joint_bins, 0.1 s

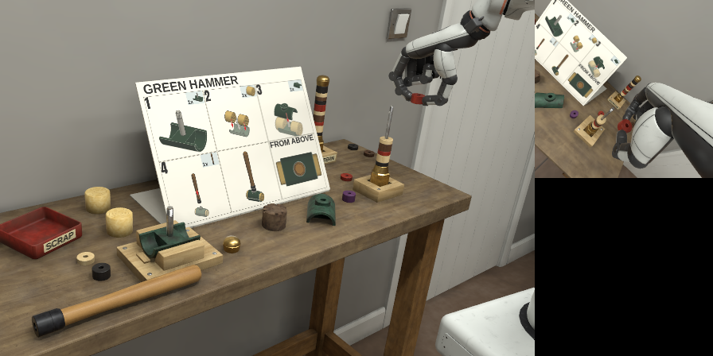R joints 16 -9 109 13 59 -66, 565 -35 225, 3 1 -100, 93 37 3, 12, tips 24 42 155, 25 87 157, 9 64 89, -14 60 80, -31 59 73. Torso joints 430. Base. Camera -366 848 561, 80 -44 -41, -45 -89 7

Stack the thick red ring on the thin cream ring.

122 130 127 126 124 136 0 128 128 128 128 128 128 128 128 128 128 128 128 128 128 128 128 128 128 128
